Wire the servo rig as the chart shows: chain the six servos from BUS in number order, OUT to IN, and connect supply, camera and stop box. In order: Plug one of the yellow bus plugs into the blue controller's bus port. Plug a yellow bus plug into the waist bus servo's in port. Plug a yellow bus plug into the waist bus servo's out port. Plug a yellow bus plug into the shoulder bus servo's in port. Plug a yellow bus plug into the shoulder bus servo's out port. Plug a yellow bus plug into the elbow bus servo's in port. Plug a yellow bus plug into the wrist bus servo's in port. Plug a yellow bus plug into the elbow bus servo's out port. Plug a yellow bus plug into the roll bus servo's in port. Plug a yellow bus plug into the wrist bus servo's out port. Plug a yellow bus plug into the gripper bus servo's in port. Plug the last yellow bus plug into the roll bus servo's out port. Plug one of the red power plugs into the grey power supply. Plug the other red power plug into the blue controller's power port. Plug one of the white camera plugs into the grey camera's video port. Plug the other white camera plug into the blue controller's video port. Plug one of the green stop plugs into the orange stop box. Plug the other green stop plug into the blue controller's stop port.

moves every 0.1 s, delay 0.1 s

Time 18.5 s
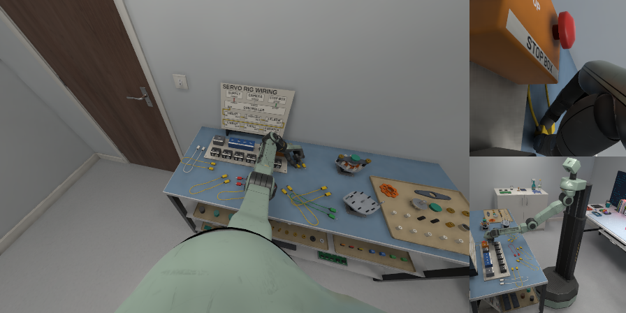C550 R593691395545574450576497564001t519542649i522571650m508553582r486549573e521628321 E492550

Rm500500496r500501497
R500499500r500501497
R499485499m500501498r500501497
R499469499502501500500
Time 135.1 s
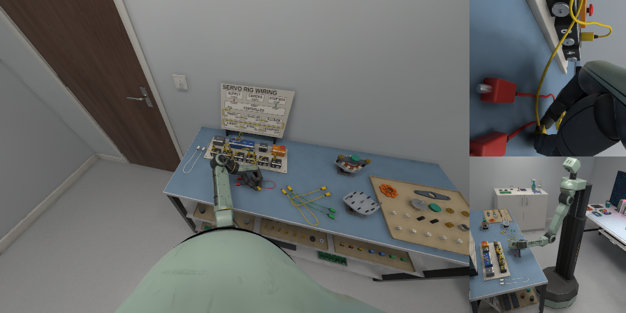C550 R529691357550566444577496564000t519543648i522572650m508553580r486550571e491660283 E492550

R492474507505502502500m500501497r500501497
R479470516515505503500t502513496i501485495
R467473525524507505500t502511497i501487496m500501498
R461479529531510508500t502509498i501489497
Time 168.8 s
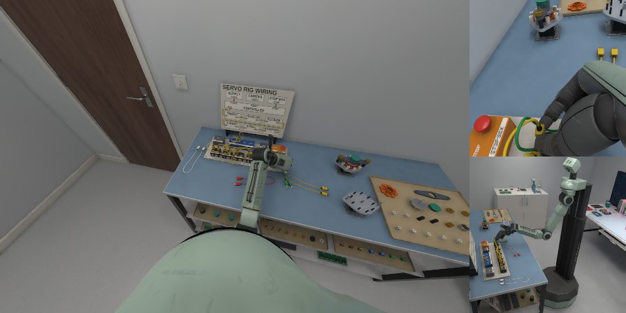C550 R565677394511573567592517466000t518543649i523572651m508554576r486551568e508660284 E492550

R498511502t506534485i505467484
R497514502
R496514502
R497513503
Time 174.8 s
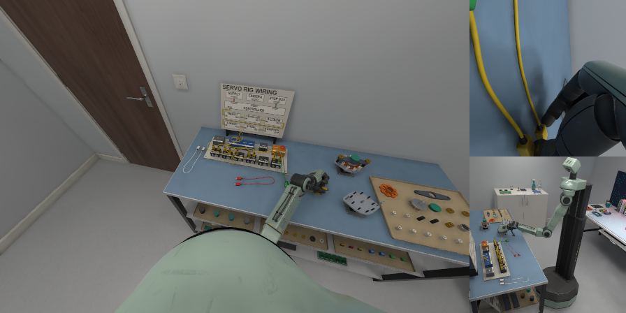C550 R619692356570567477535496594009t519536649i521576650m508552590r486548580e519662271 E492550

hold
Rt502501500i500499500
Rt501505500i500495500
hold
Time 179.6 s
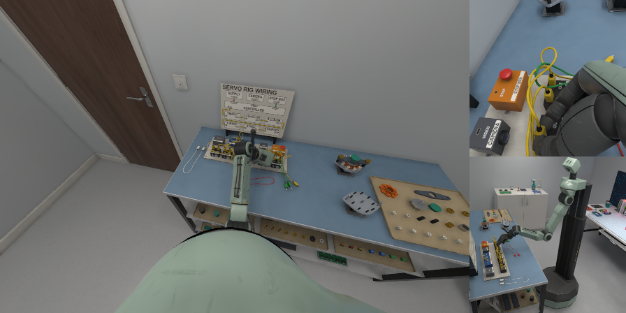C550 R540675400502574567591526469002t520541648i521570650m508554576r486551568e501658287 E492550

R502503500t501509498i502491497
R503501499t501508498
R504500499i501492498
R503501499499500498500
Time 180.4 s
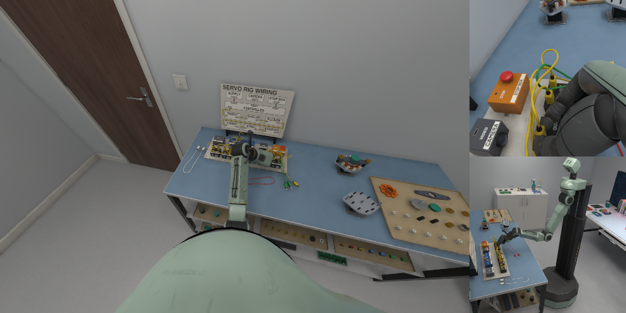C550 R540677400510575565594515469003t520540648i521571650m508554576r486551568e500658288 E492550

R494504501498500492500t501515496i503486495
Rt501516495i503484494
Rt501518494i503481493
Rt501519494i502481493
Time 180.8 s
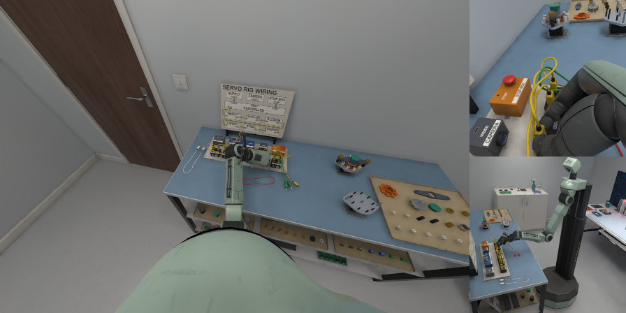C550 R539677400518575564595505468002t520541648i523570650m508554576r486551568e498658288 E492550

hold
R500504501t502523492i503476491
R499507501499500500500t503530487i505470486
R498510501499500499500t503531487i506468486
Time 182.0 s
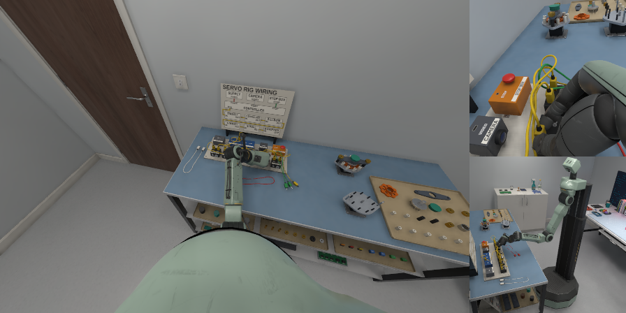C550 R539678400519574564595503468001t520542648i522570650m508554577r486551569e497659287 E492550

R498496496t500496501i499504500m499499507r500499507
R498491493t500496500i499504500m500500504r500499505
R496482488m500500503
R496474483498499500500t500499500i500501500
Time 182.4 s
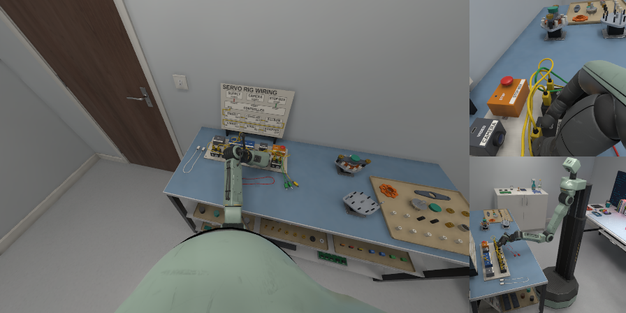C550 R538675397519575564595503468007t519538649i521575650m508552585r486548578e497659286 E492550

R498470475490496498500m500500503r500500501
R501469468481492497500t500501500i500499500m500500502
R507478465475489496500
R514490465472488495500
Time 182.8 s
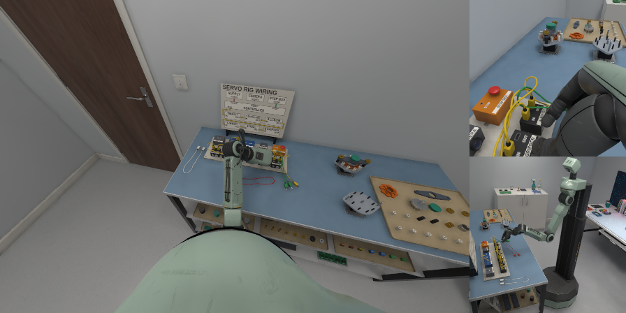C550 R538663385516585550597495477007t519537649i521575650m508552589r486548580e497660284 E492550

R518497466470488495500
R523499472469487495500
R528499478468487495500
R532500482468487495500
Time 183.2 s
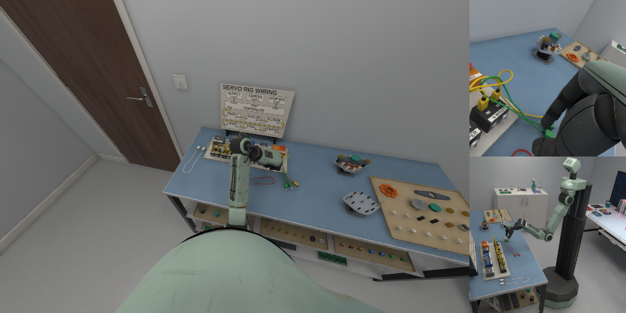C550 R545662371517597517599483498007t519538649i521575650m508552589r486548580e500659286 E492550

R538503489466486494500
R544507495464484494500
R541510503466485495500
R533514514472488495500
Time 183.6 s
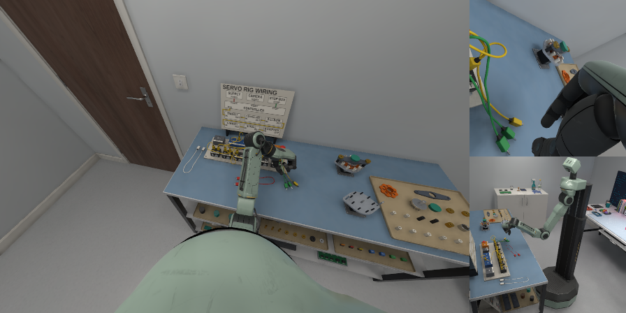C550 R564664363528590465593484533007t519538649i521575650m508552589r486548580e506655293 E492550

R527517521477489495500
R522520520481490496500
R517524513485492497500
R512522506491495498500
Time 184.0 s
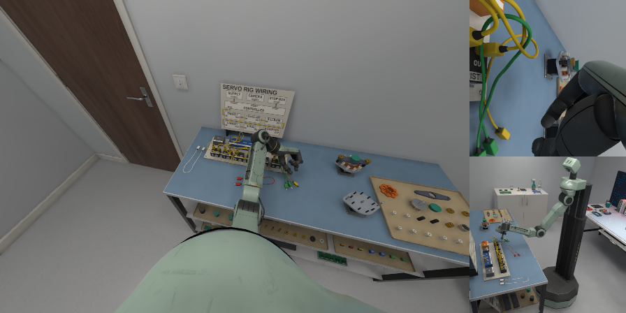C550 R576671370539571441586494551007t519538649i521575650m508552589r486548580e510648302 E492550

R505512502497497499500
hold
hold
hold
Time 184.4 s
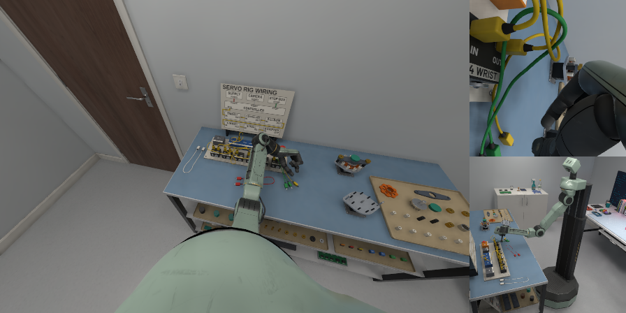C550 R579675371542567439584496554007t519538649i521575650m508552589r486548580e511647304 E492550

R505507492t500499500i500501500
R511513484500499500500
R513516480500498500500
R513517479
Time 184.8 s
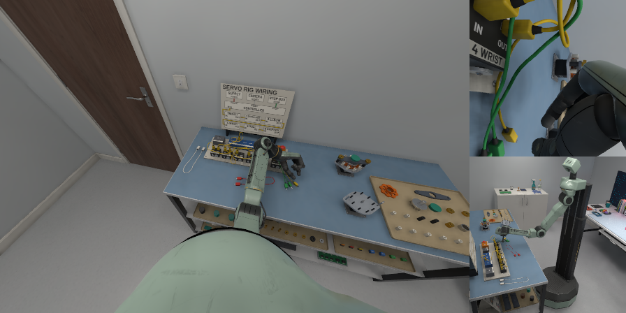C550 R582679366543567439583496555008t519537648i521575650m508552589r486548580e512650300 E492550

R513519479500499500500
R512521482500498500500
R508520487
R504518493
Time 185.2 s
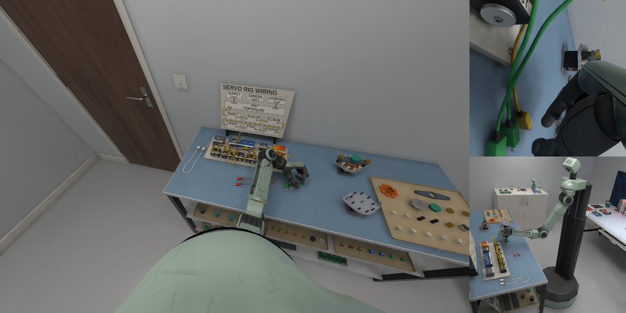C550 R587688358544567441582497557008t519537649i521575650m508552589r486548580e512655291 E492550

R498511502
R493504509
R490500513
R490500513
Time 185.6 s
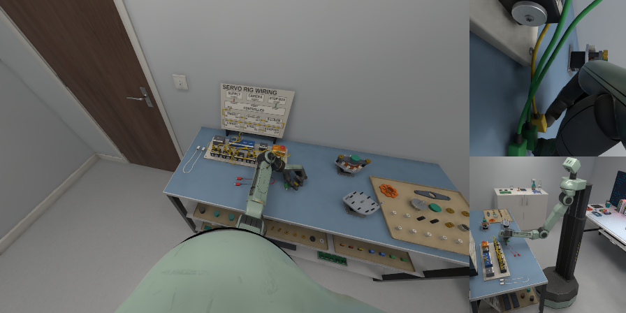C550 R586692359544567441582496557008t519537649i521575650m508552589r486548580e512656291 E492550

R491500512
R491500510
R495500506
R499500502
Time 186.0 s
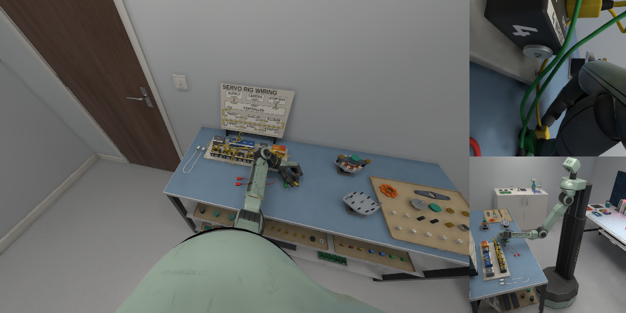C550 R582692364544567441582496557008t519537648i521575650m508552589r486548580e511653295 E492550

Rt501500500
hold
hold
Rt501502500i500498500
Rt500505500i500495500
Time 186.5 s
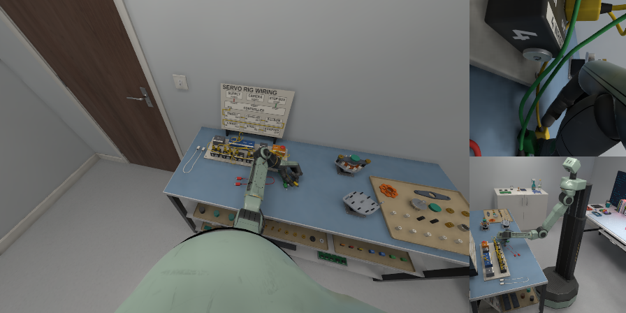C550 R582692364544567441582496557008t519537648i521575650m508552589r486548580e511653295 E492550

hold
Rt501504500i501495500
Rt501504500i501495500
Rt501504500i501497500
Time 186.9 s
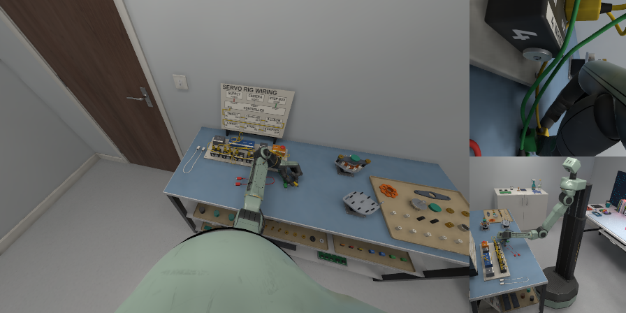C550 R582692364544567441582496557001t519541649i521571650m508552589r486548580e511653295 E492550

Rt501505499i501494498r500500499
Rt503516494i503483493m500500497r500500497
Rt504526489i505473488m500500496r500500496
hold
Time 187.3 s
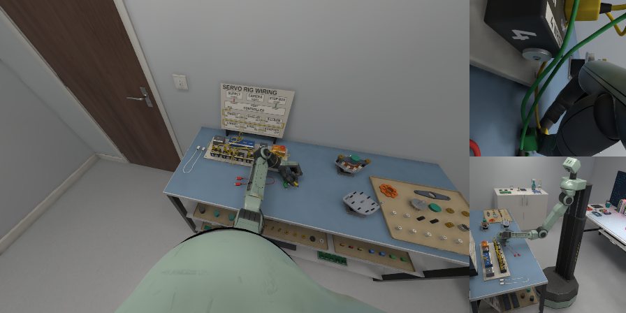C550 R582692364544567441582496557000t519543649i522569650m508552589r486548579e511653295 E492550

Rt504523491i505477490m500500496r500500496
Rt503515495i503484494m500500496
Rt503512496i500487495m500500496r500500497
Rt504514496i493486494m500500496r500501497
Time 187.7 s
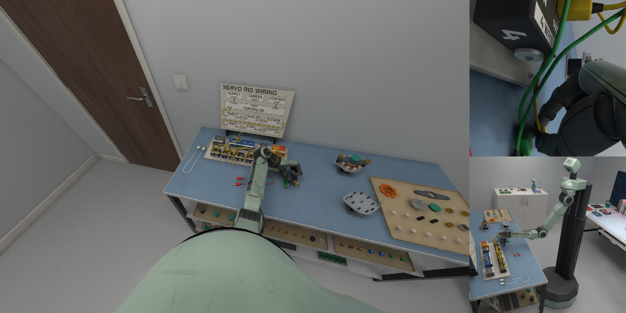C550 R582690365545567441582495557000t517545647i531566650m508552583r486548574e511653296 E492550

Rt505518494i500481492m500500496r500501497
Rt505522492i503478490r500501497
Rt505525490i504475489m500501497r500501497
Rt505528489i505473487
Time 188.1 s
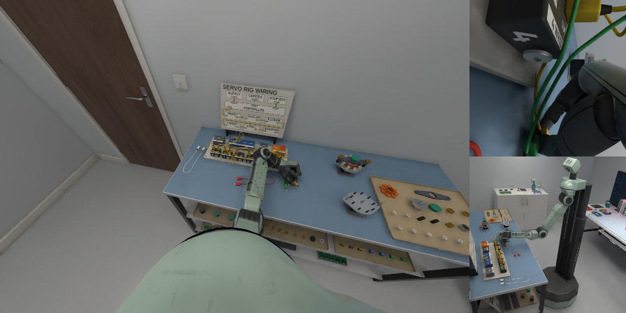C550 R582692364544567441582496557000t516543648i522567650m508553578r486549570e511653295 E492550

Rt503520492i503479491m500501498r500501498
Rt504521492i503478490r500502499
Rt503515496i503484494m500501498r500502499
R499499500t504517495i503482493m500501499
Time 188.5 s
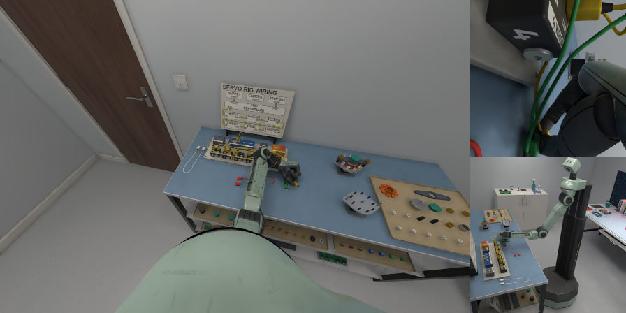C550 R582692364544567441582496557000t515543647i522567650m508554576r486551568e511653295 E492550

R498490501501500501500t504519494i500481492
R499472502502499502500t505519493
R497455503504497506500t504516494i501483493
R495446504506496510500
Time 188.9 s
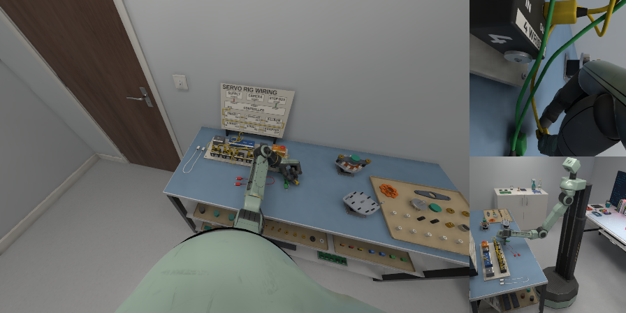C550 R581686364544569442582496558000t514544647i526567650m508555575r486552567e511653295 E492550

R494443507508495513500t505518493i501480491
R492444510509494516500t506522492i503477489
R486447512510493518500t506524491i503475488
R479451514512492518500t506525490i502474487
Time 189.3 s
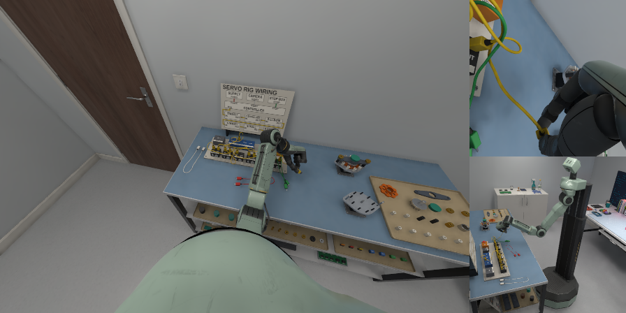C550 R578662368534582454576504564000t512545647i525566649m508555575r486552567e515650299 E492550

R469460517514490518500t508526490i505473487
R462469519516489518500
R457478521518490519500
R455485522518490520500
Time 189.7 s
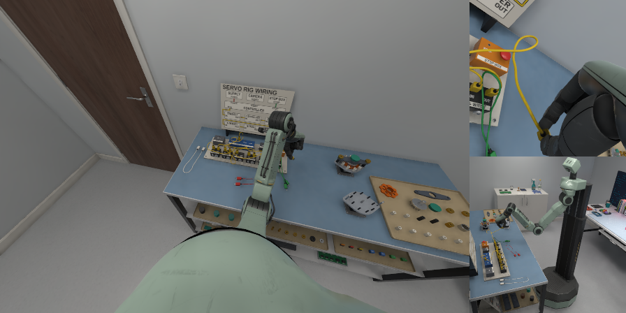C550 R564645376515596477564508577000t510545646i524566649m508555575r486552567e519645304 E492550

R454491523514490523500
R455496525509491525500
R459508528507491524500
R463520529508491522500
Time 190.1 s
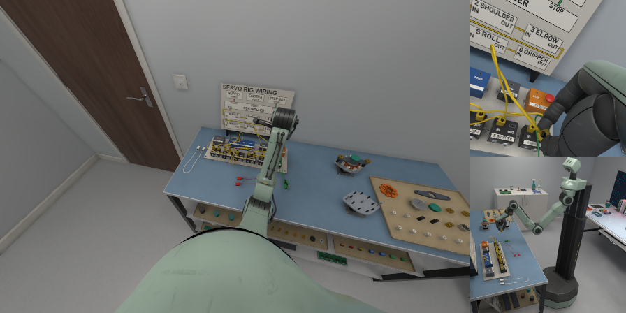C550 R543641388485599498549509587000t510545646i524565649m508555575r486552567e520644305 E492550

R468531528510492521500
R473539527511493519500
R476543525510494516500
R477542522509495513500
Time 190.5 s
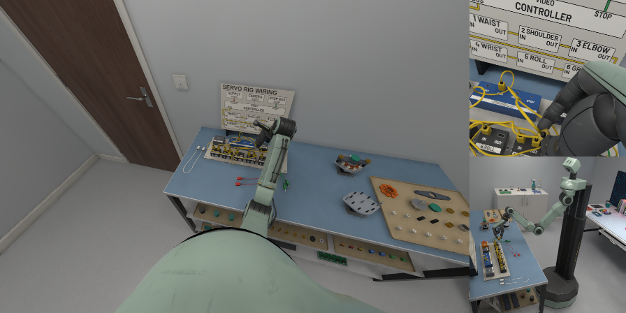C550 R527653400457590506534510594000t510545646i524565649m508555575r486552567e520648300 E492550

R480536516507497509500
R484528509504499505500
R491517504502501503500
Rt509523491i503477489
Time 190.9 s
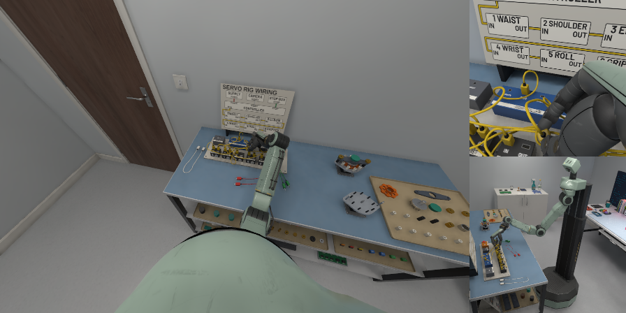C550 R518667408445583510527506596000t510545646i524565649m508555575r486552567e517651296 E492550

Rt511518495i501483493
Rt511511498i501490497r500500499
hold
Rt509513497i502488496
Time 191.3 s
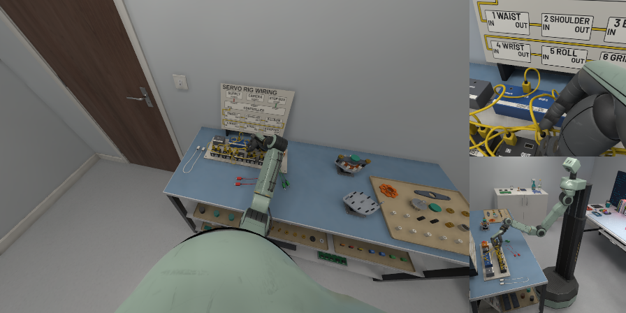C550 R518669408444582511528506596000t512543647i522566649m508555575r486552567e517652295 E492550

Rr500500501
hold
hold
R491506502499506497500
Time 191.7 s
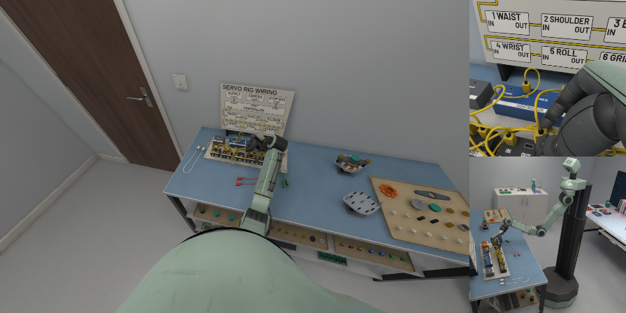C550 R518669408444582512528506596000t516542648i522567650m508555575r486552567e517652295 E492550

R483511504499512493500t505513497i502488496
R480513504499513493500t505514496i502487495
R483513503499510495500t505516495i502485494
R490512502499506497500t505517495i503483494
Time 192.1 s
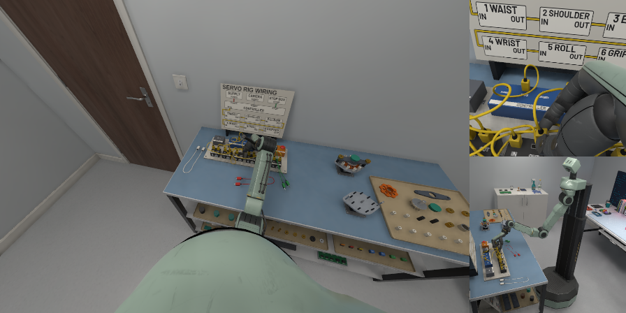C550 R513673409452586518541504591000t516543648i522567650m508555575r486552567e511655292 E492550

R496508501t505519494i503482493
R497505501t505520493i503481492
R496505501i503480492
R495505501t506520493
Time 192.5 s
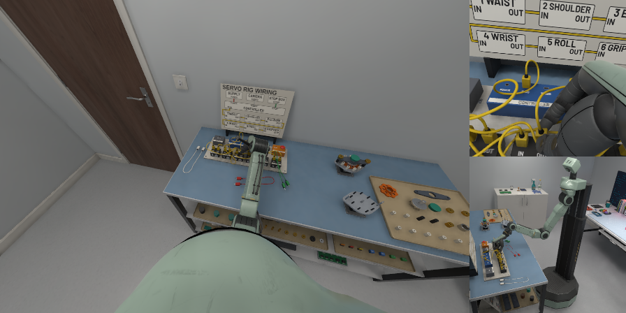C550 R510675410455587520546504589000t516543648i522567650m508555575r486552567e508656291 E492550

R495505501i503481493
R498507500500500503500
R500508499501500506500
R502510499501499507500
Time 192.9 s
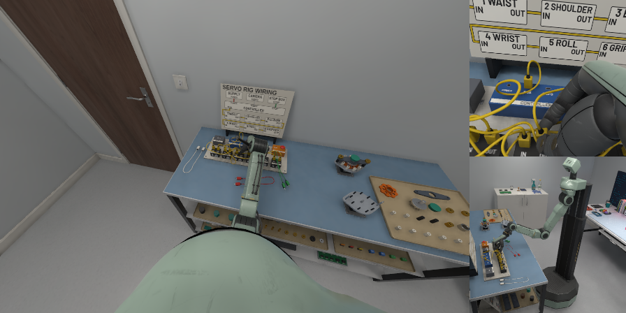C550 R510675411454586520546504589000t515543648i522567650m508555575r486552567e508656291 E492550

R503512499501499507500
hold
hold
R499511500
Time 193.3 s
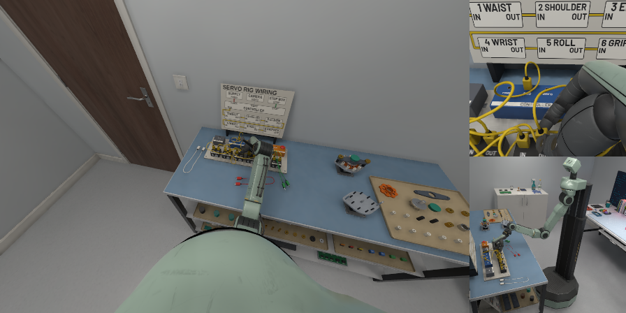C550 R511676411447582522545505589000t516543648i522567650m508555575r486552567e510656291 E492550

hold
R499510499
R499505499
R499501500498500500500
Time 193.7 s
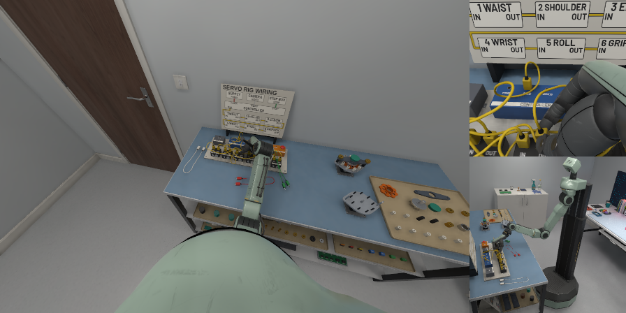C550 R511676411447582522545505589000t516543648i522567650m508555575r486552567e510656290 E492550

R497499500498500495500
R495499498498500491500
R496502498498500493500
R497504500
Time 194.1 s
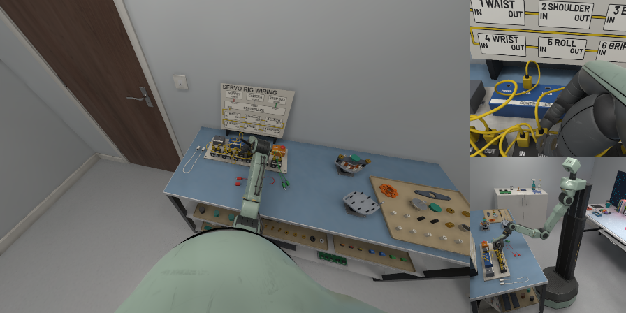C550 R510675409453586520545504589000t516543648i522567650m508555575r486552567e508656290 E492550

R497504501t505513496i502486495
R497503501t505511497i502488496
R496503501t505514496i502486495
R496503501500500501500t505516495i503484494
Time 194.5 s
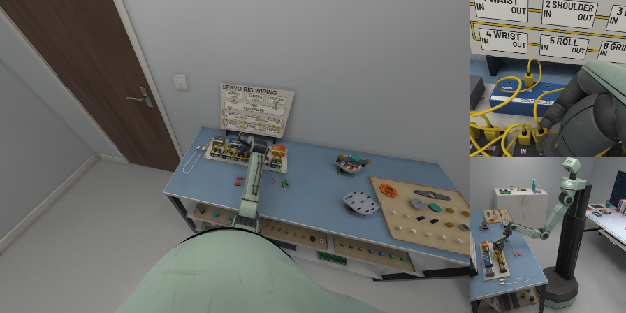C550 R509676410455587519545504589000t516543648i522567650m508555575r486552567e507656291 E492550

R498504500501500503500t505518495i503482493
R501505499501500506500t506519494i504481492
R503506499501500507500
R504508499501500507500
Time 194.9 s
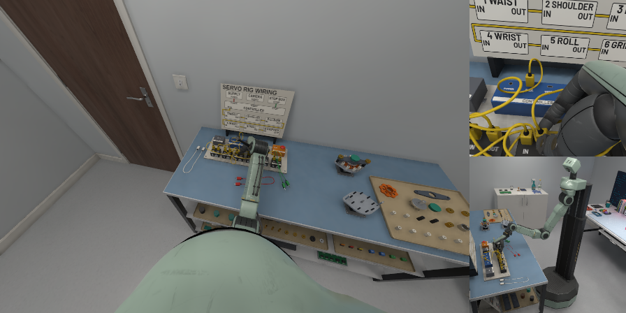C550 R509676410452585520545505589000t516543648i522567650m508555575r486552567e508656290 E492550

hold
hold
hold
R502510501499500504500t505528489i502473488m500499501
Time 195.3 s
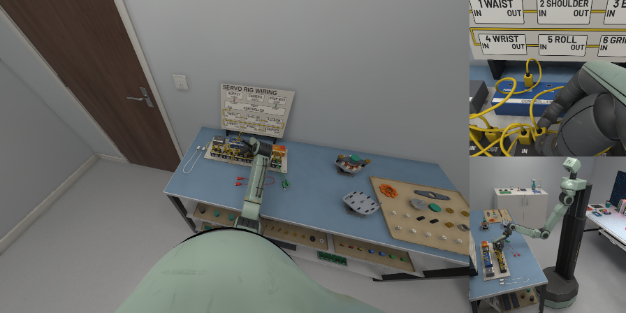C550 R510677410447582521545506589000t517543648i525567650m508555575r486552567e509657290 E492550

R504513501499500507500t506532487i503470485
R503516500i503469485
R501518500t506533486
hold
